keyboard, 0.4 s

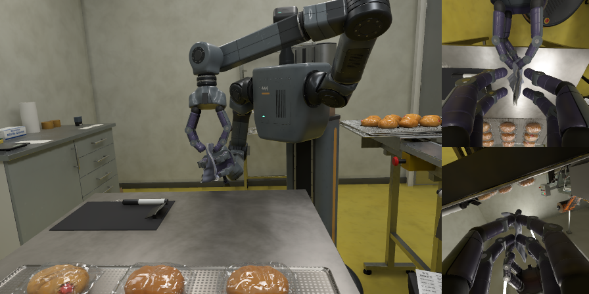R -35 261 934, -10 -10 -99, 96 -28 -6, 0, tips 22 -8 177, 22 10 177, -22 9 177, -22 -9 177. L -44 183 912, -1 99 -14, 100 0 -10, 31, tips 22 25 176, 22 -25 176, -22 -25 175, -22 25 175. Camera 1192, -1 20 98, 100 5 0

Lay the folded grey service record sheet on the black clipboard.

L> d10 r41 s7 i1
